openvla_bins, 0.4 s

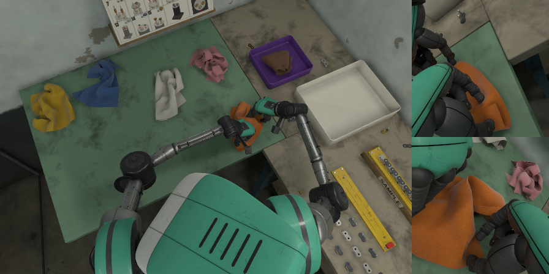R 219 -82 1342, -7 33 94, -80 -58 14, 12, tips 15 27 124, 15 66 126, 6 43 74, -10 40 67, -21 39 60. L 146 18 1288, -11 46 88, -81 47 -35, 15, tips 15 -26 124, 16 -69 125, 6 -43 74, -10 -40 66, -21 -39 59. Base. Camera 2042, 0 -39 -92

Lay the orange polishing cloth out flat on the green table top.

128 128 128 128 128 128 32 128 128 128 128 128 128 128 128 128 128 128 128 128 128 128 127 128 128 127 126 129 31 128 125 128 128 132 128 128 128 127 128 128 127 128 128 127 128 128 128
